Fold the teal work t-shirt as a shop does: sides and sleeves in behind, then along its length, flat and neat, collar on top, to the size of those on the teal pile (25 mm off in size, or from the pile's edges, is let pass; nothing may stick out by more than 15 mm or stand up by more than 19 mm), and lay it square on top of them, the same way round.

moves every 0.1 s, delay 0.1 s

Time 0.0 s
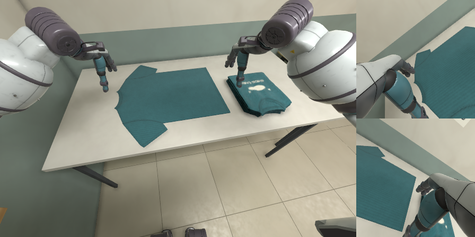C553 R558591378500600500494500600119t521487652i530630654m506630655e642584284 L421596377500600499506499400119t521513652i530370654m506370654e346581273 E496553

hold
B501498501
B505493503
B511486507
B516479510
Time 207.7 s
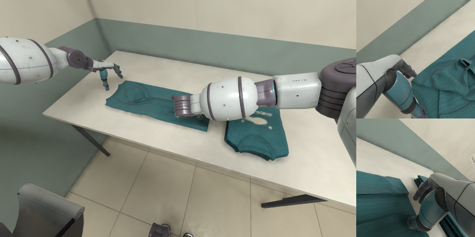C553 R536650369522597514582474552050t521523653i529593655m506593654e596553308 L398636423503600506456507410105t521507653i529385658m506377655e340542300 E517553

R509501504500499500500e502487500 Li500491497
R509499505500499500500e504491499 Li500498499
R509500505500499500500 Li501491497
R510502506500499500500 Li500498499
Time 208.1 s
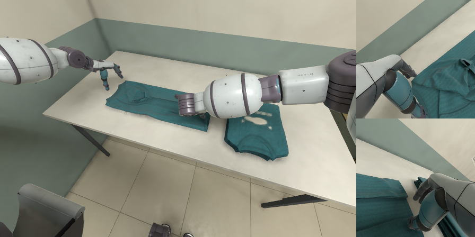C553 R540651371522597514581474553050t521523653i529593655m506593654e597549308 L398636423503600506456507410105t521507653i529385658m506377655e340542301 E517553

R511501507500499500500 Li501491497
R510502507500498500500 Li500498499
R509501506500498500500 Li500491497
R509499506500498501500 Li500498499
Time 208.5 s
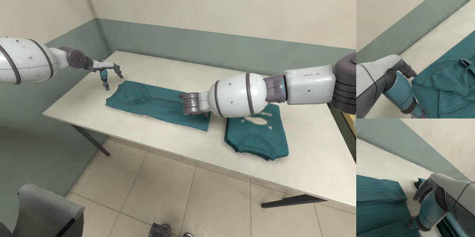C553 R544651374522597514579474555050t521523653i529593655m506593654e600548307 L398636423503600506456507410105t521507653i529385658m506377655e340542300 E517553

R508498506500498501500 Li500492497
R508495506499497501500 Li500498499
R507492506499496502500t500499500 Li501491497
R506490505499495502500e514494492 Li500498499
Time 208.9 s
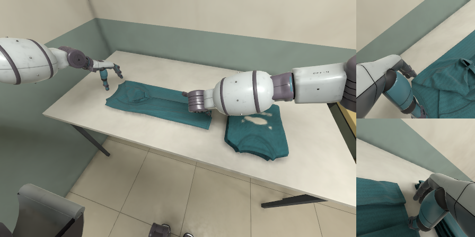C553 R548649376519597514577476559050t521523653i529593655m506593654e604545305 L398636423503600506456507410105t521507653i529385658m506377655e340542300 E517553

R505491504498495502500e515498491 Li501491497
R502491503498495503500 Li500498499
R499491502498495503500 Li500491497
R496491502498494502500 Li500498499
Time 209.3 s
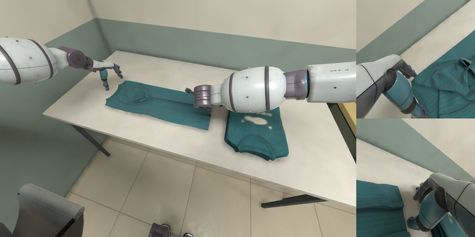C553 R548645378515598513573481565050t521522653i529593655m506593654e609543301 L397636423503600506456507410105t521507653i529385658m506377655e340542300 E517553

R493492502498494502500 Li500491497
R492492502498494503500 Li500498499
R492492502498494503500 Li501491497
R494495502498496502500 Li500498499
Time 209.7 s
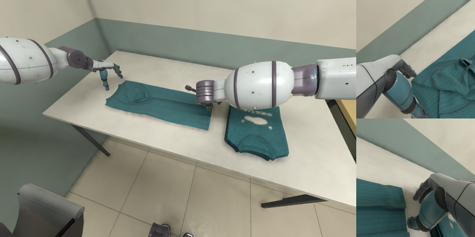C553 R545641378510599511568485572050t521522653i529593655m506593654e611540300 L398636423503600506456507410105t521507653i529385658m506377655e340542300 E517553

R498498500499498501500 Li500491497
R499500500 Li500498499
R500500500 Li501492497
Li501490497
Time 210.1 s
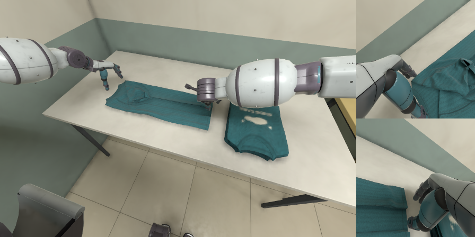C553 R544641379509599510566486574050t521522653i529593655m506593654e611540300 L398636423503600506456507410105t521507653i529385658m506377655e340542300 E517553

Lt500501500i501487497m500499500
Lt500503499i500490497m500498500
Lt500505499i500492498m500495500
Lt500505499i500494498m500494500
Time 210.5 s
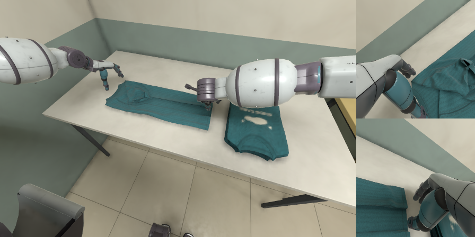C553 R544641379509599510566486574050t521522653i529593655m506593654e611540300 L398636423503600506456507410114t521510653i530376655m506375655e340542300 E517553

Lt500504499
hold
hold
hold
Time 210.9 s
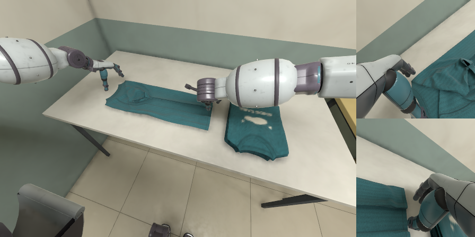C553 R544641379509599510566486574050t521522653i529593655m506593654e611540300 L398636423503600506456507410119t521514652i530374655m506370655e340542300 E517553

L504500499499497500500t500499500i500498499m500501499
L509500499498495501500i500499500m500501500
L514500499498494501500t500497501i500501500m500502500e504495506
L516500498498492501500t500495501i500499499m500502500e505495508
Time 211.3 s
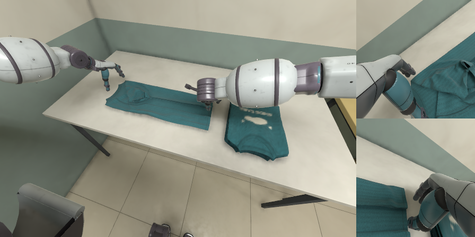C553 R544641379509599510566486574050t521522653i529593655m506593654e611540300 L401636423502600504462505408119t521512652i530374655m506371654e341541302 E517553

L517500497497491501500m499500500e506496509
L519500497496491501500t500493501i500501500m500501500
L520499498496490501500t500498500i500502500m500502500
L520501497496489501500t500497500i500506500m500505500
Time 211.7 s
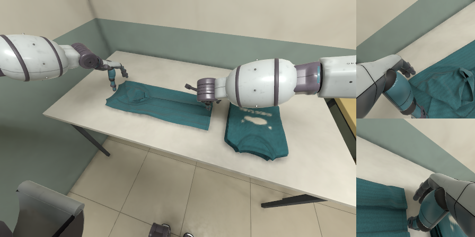C553 R544641379509599510566486574050t521522653i529593655m506593654e611540300 L409636421501600499476499403110t521505653i530376655m506373654e344540306 E517553

L521501497496488501500t500497500m500505500
L522501496495487501500t500495500i500505500m500505500
L522501496495487501500t500496500i500505500m500505500
L522500497495487501500t500496500i500506500m500505500e515495518
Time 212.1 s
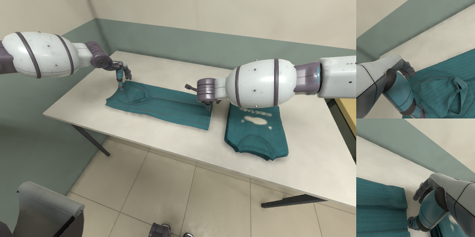C553 R544641379509599510566486574050t521522653i529593655m506593654e611540300 L418637419501600492495492400099t522501653i530383655m506380654e349540312 E517553

L522501497495487500500t500496500i500505500m500505500e516495519
L521501497495487500500t500496500i500504500m500505500e516496518
L519502495495488500500t500496500i500504500m500505500
L519499497496488500500t500496500i500504500m500505500
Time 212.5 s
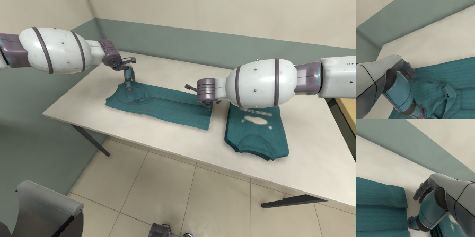C553 R544641379509599510566486574050t521522653i529593655m506593654e611539300 L427636417503599485515485402088t522496653i530389654m506386654e355538319 E517553

L516502496496487500500t500496500i500503500m500505500
L515502496496487500500t500496500i500504500m500505500
L514503496496488500500t500496500m500505500
L514504496497489499500i500503500m500501500
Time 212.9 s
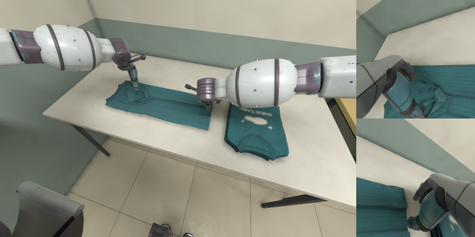C553 R544641379509599510566486574050t521522653i529593655m506593654e611540300 L434638415507598480533479408078t522492653i530394654m506392654e361538325 E517553

L512504497497489499500t499500500m500501500
L511504497497489499500t500497500i500503500m500504500e512498510
L510505497497490499500t500498500i500502500m500501500
L509505497497491499500t500494500i500504500m500502500
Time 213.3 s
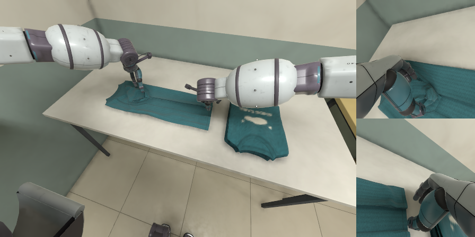C553 R544641379509599510566486574050t521522653i529593655m506593654e611540300 L439640414512597478548475416073t521489653i530397654m506395654e366538329 E517553

L507506497497491499500t500499500i500502500m500502500
L506505498498492499500i500501500m500501500
L506504499499493498500t500497500i500503500m500502500
L505504498499494499500t500499500i500501500
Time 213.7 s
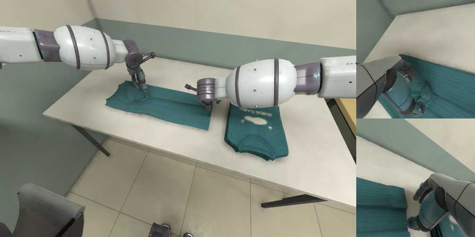C553 R544641379509599510566486574050t521522653i529593655m506593654e611540300 L443642413517596477557471423069t521487653i530399654m506396654e369540331 E517553

L503503498499495499500i500501500m500501500
L503503499499496499500t500495500i500503500m500502500
L502507500t500500499i501500500m500501500
L501511500t500496500i500502500m500502500
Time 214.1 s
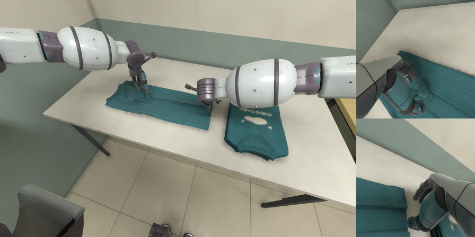C553 R544641379509599510566486574050t521522653i529593655m506593654e611540300 L444644412520595477561469427063t521483653i530401654m506398654e370541332 E517553

L500511500t500502500i500498500
L500509500e504500503
L500507500t500502500
L501505499
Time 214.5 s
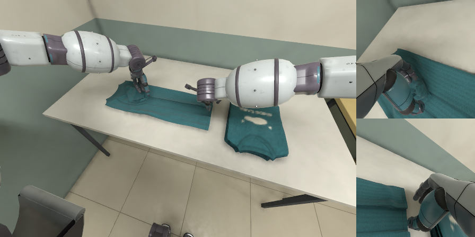C553 R544641379509599510566486574050t521522653i529593655m506593654e611540300 L444648412520595476561469427065t521485653i530400654m506399654e371542333 E517553

L501503498
L502501498
L503500497
L504500495
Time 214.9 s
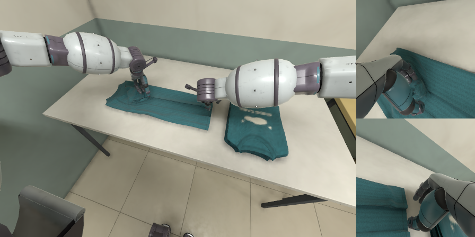C553 R544641379509599510566486574050t521522653i529593655m506593654e611540300 L445649411520595477561469427065t521485653i530400654m506399654e372542333 E517553

L506500494
L506499493
L506499493
L506499494
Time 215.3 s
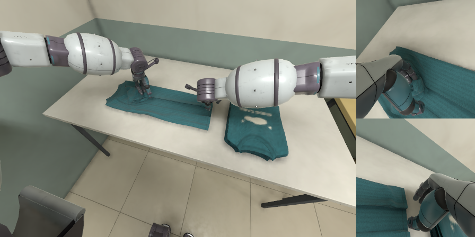C553 R544641379509599510566486574050t521522653i529593655m506593654e611540300 L447649408520595477561469427065t521485653i530400654m506399654e371542333 E517553

L507499493
L507498493
L506498493
L507498493
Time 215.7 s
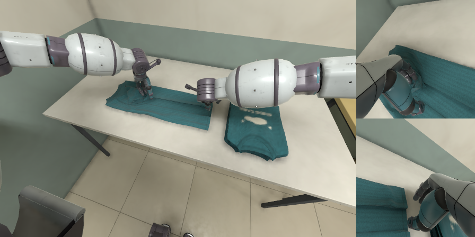C553 R544641379509599510566486574050t521522653i529593655m506593654e611540300 L450648405520595477561469427065t521485653i530400654m506399654e372542333 E517553

L507499493
L507500493
L507501492
L507501492e501497501
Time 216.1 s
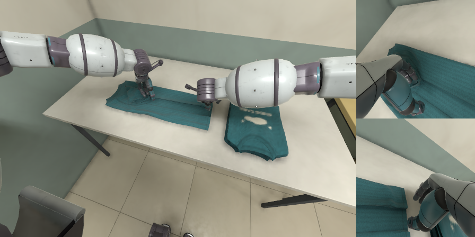C553 R544641379509599510566486574050t521522653i529593655m506593654e611540300 L453648402520595477561470427065t521485653i530400654m506399654e372542333 E517553

L507502492500501500500e501497501
L508502492e501499501
L508502491499501500500
L508502491
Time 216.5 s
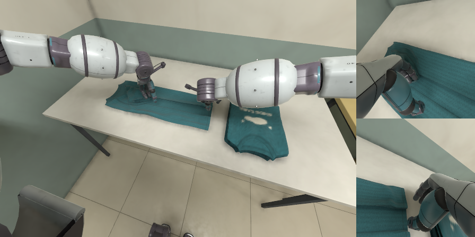C553 R544641379509599510566486574050t521522653i529593655m506593654e611540300 L456648398519595476560469426065t521485653i530400654m506399654e373541334 E517553

L508503491500501500500
L508503491
L508503490500502500500
L508503490
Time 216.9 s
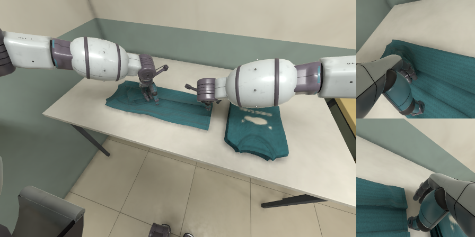C553 R544641379509599510566486574050t521522653i529593655m506593654e611540300 L460650394519595476559469425065t521485653i530400654m506399654e374542334 E517553

L506503491500502500500
L506502492500502500500
L505499492500503500500
L504495493501504501500
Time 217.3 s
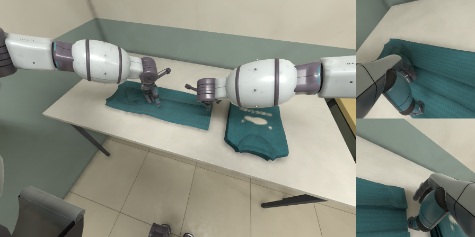C553 R544641379509599510566486574050t521522653i529593655m506593654e611540300 L462650390518595475556470423065t521485653i530400654m506399654e374543334 E517553

L503492493503505502500e499493499
L503491492503506502500e499493499
L502490494503506502500e497494498
L500491495503507502500e496496497
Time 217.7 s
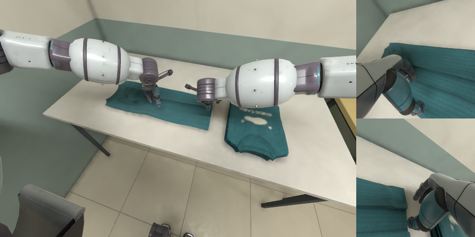C553 R544641379509599510566487574050t521522653i529593655m506593654e611540300 L463647387513597479550475417065t521485653i530400654m506399654e373540334 E517553

L498490498503507502500e493496495
L494490500503507502500t500499500i500501500m500501500e492495494
L491491501503508502500t500496500i500502500e489495492
L490490503504509501500t500498500m500501500e487495490
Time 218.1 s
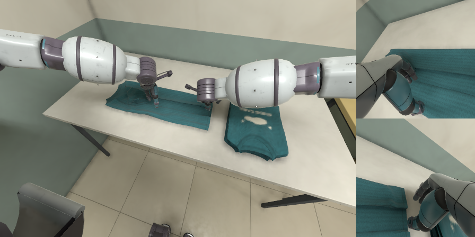C553 R544641379509599510566487574050t521522653i529593655m506593654e611540300 L461642387508598482541481411063t521484653i530400654m506400655e369538331 E517553

L488490504504509501500t500498500m500501500
L487489505504508501500t500494500i500504500m500503500
L491494503502505501500t500499500i500501500m500501500
Lt500501500m500501500
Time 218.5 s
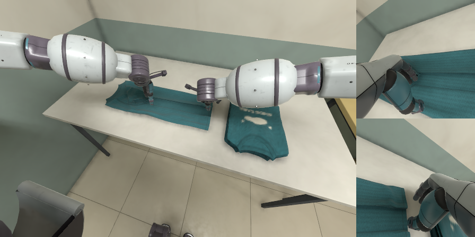C553 R544641379509599510566486574050t521522653i529593655m506593654e611540300 L456638389504599487531486406056t521479653i530403654m506402655e364537327 E517553

Li500498500
Li500499500
L500500500
L497500500500502500500
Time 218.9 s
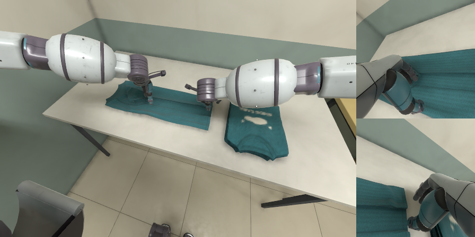C553 R544641379509599510566486574050t521522653i529593655m506593654e611540300 L456638389504599486531486406059t521482653i530402654m506402655e364537327 E517553

L495499500500505500500
L494499500499507500500
L492499501499508500500
L492500501499510499500
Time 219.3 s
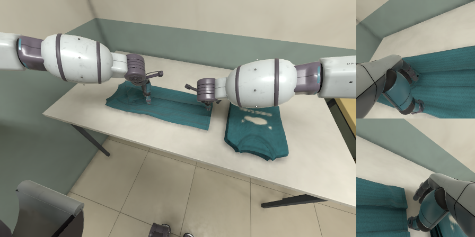C553 R544641379509599510566486574050t521522653i529593655m506593654e611540300 L453638389503599485521485403059t521482653i530402654m506402655e360537324 E517553

L491500500498511499500
L489499500498512500500
L489499501499512500500e489497489
L489499501498513499500e491497490
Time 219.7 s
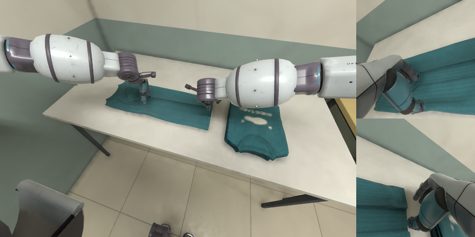C553 R544641379509599510566486574050t521522653i529593655m506593654e611540300 L449638389500598482504482402059t521482653i530402654m506402655e356536319 E517553

L489499501498514499500e490498489
L488500501498515500500
L488500501498515500500
L489500502498515500500
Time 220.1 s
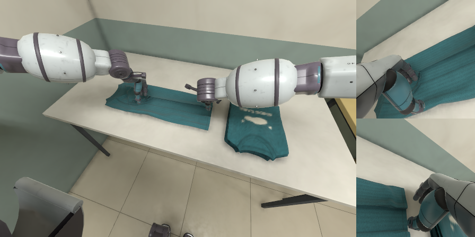C553 R544641379509599510566486574050t521522653i529593655m506593654e611540300 L444638389496598480481479404059t521482653i530402654m506402655e351536315 E517553

L489500502498515500500
L489500503498516500500
L488500504498516501500
L489500504498516501500
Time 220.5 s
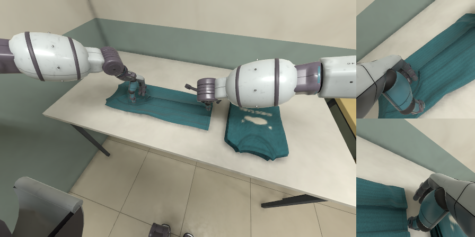C553 R544641379509599510566486574050t521522653i529593655m506593654e611540300 L439638391490597479459476412059t521482653i530402654m506402655e349536313 E517553

L490501503498516501500e499497499
L490502503498515501500e501497501
L490503503498515501500
L490504504498515501500
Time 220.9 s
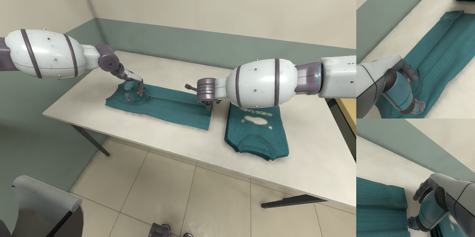C553 R544641379509599510566486574050t521522653i529593655m506593654e611539300 L434638392483596479440474425059t521482653i530402654m506402655e349536312 E517553

L491506503498515502500
L492505503498514502500
L492505502498513501500
L492506502499513501500
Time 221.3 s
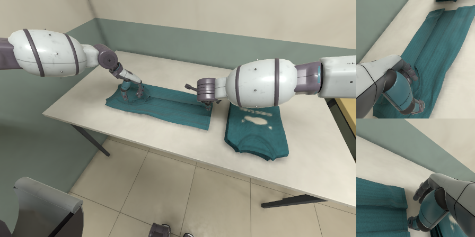C553 R544641378509599510566486574050t521522653i529593655m506593654e611540300 L430640393477595481426470440059t521482653i530402654m506402655e350537314 E517553

L493506502499512502500
L494505502499511502500e506499507
L494504503499510501500
L495504502499509501500
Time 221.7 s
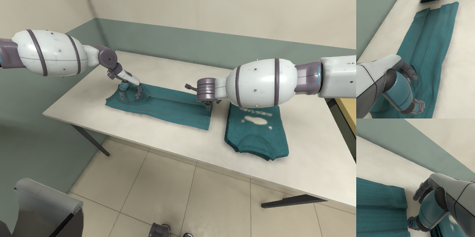C553 R544641378509599510566486574050t521522653i529593655m506593654e611540300 L427642395472595485417468455059t521482653i530402654m506402655e352537316 E517553

L495505501499508502500
L496504501500507501500
L498503501500505501500
L499502500500503501500
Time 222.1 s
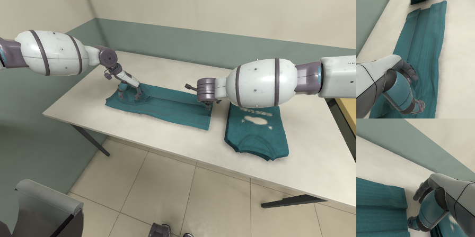C553 R544641378509599510566486574050t521522653i529593655m506593654e611539300 L425644395469594487413466464059t521482653i530402654m506402655e353538317 E517553

hold
L500500500
hold
L500501501
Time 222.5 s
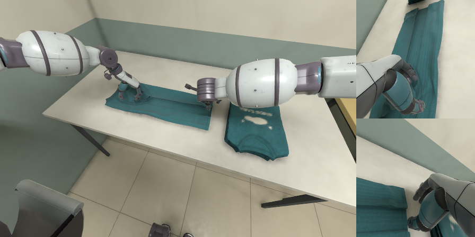C553 R544641378509599510566486574050t521522653i529593655m506593654e611539300 L425644395468594488413466465059t521482653i530402654m506402655e353538317 E517553

L501506501
L502512500
L502514500
L502512501
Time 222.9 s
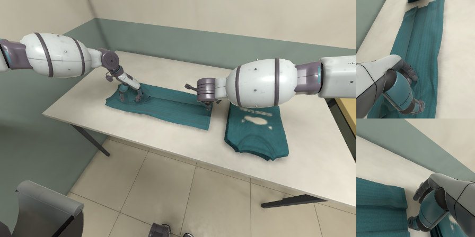C553 R544641378509599510566486574050t521522653i529593655m506593654e611540300 L425649395468594487413466465059t521482653i530402654m506402655e354539318 E517553

L501510500
L501508500
L500505500
L500503500
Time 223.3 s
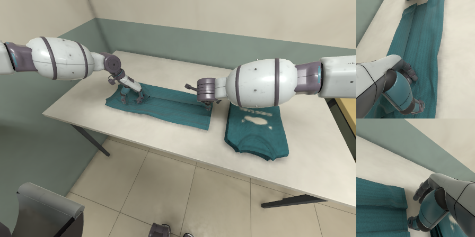C553 R544641378509599510566486574050t521522653i529593655m506593654e611539300 L426652395468594488413466465059t521482653i530402654m506402655e355540319 E517553

L498501500e501497501
L496500500
L495500500
L493501499
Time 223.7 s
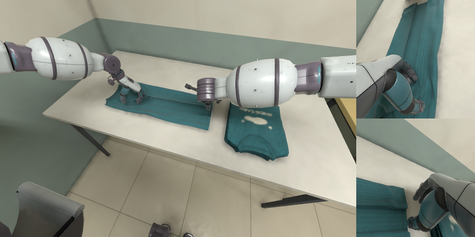C553 R544641379509599510566486574050t521522653i529593655m506593654e611540300 L424653395468594488413466465059t521482653i530402654m506402655e355540319 E517553

L493499500
L494499499
L495499499
L496498499499499500500
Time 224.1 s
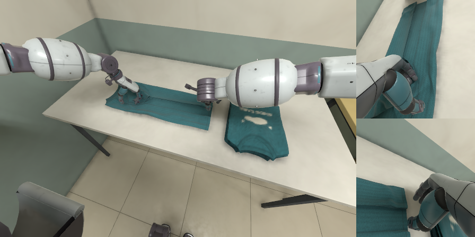C553 R544641379509599510566486574050t521522653i529593655m506593654e611540300 L422652395468594488413466465059t521482653i530402654m506402655e354540317 E517553

L496497499
L496497498500498500500
L496497497
L496497497500498500500
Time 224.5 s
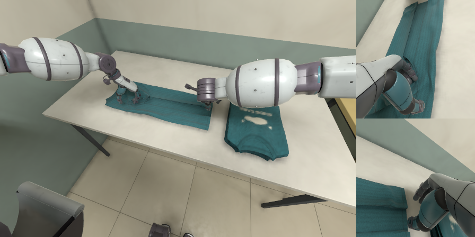C553 R544641379509599510566486574050t521522653i529593655m506593654e611540300 L420651394469594486414466463059t521482653i530402654m506402655e352540316 E517553

L495497497500498500500
L495497497500498500500
L495497496500497500500
L495497495500496500500
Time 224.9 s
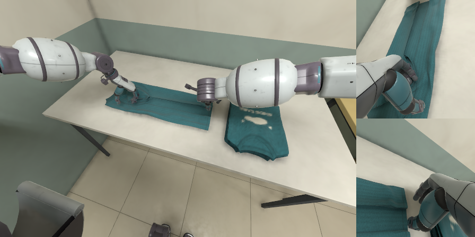C553 R544641379509599510566486574050t521522653i529593655m506593654e611540300 L418650393469594485415466459059t521482653i530402654m506402655e350540313 E517553

L495497494500497500500
L495498494500497500500
L495499494500497500500
L494500493500497500500
